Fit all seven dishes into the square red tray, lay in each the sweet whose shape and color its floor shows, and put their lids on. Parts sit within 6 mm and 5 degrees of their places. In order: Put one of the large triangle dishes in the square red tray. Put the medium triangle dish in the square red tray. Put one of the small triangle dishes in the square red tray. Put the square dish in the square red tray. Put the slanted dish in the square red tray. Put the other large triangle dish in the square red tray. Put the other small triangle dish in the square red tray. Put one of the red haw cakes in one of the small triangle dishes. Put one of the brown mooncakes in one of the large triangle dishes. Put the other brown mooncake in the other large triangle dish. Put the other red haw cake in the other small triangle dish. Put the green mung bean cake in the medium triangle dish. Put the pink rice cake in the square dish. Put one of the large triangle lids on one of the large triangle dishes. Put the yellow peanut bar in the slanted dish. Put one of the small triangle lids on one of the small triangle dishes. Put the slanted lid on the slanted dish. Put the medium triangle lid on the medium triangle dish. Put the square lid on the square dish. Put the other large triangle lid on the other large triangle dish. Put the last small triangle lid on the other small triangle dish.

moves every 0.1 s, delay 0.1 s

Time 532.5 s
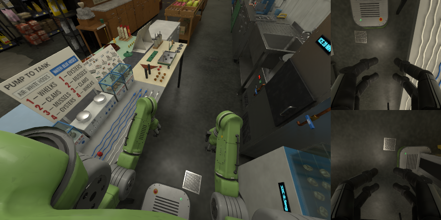C553 R564666312499600502477502403030t518477647i518523647m482523646r482477646e556632244 L479667333501600499404501529030t519523647i518477647m482477646r482523646e460626264

B533471532
B536469534
B538467537
B541465539
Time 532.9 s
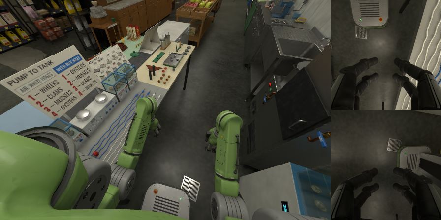C553 R564666312499600502477502403030t518477647i518523647m482523646r482477646e556632244 L479667333501600499404501529030t519523647i518477647m482477646r482523646e461626264

B546463544
B548461546
B548459545
B550457546
